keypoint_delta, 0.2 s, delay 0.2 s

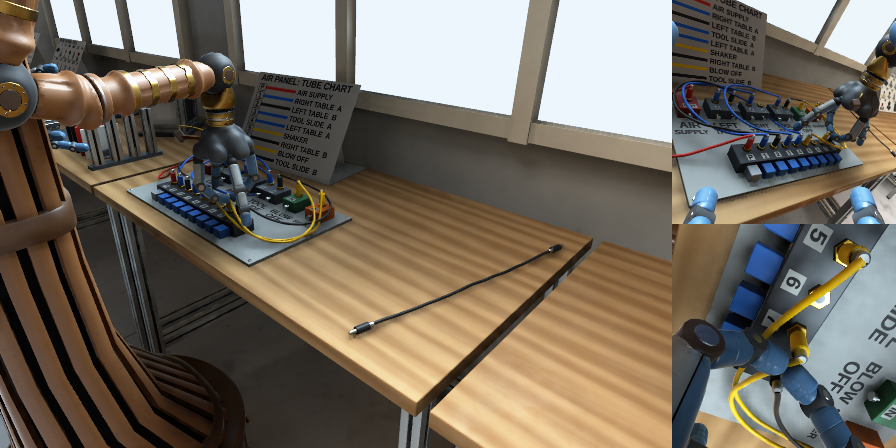R -247 431 1004, 0 100 0, 89 0 46, 0, tips 0 -9 164, 123 0 173, 0 10 164, -124 0 173. L -665 261 1172, 98 -2 19, 5 -95 -32, 195, tips 0 110 179, 110 0 179, 0 -109 179, -109 0 179. Camera 505, 0 44 90, 100 0 0

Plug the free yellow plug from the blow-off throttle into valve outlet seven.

R500500501488499494512499506t500493499i523500485m500506499r478500485 L500500500500500501500500500t500501500i500500500m500500500r499500500
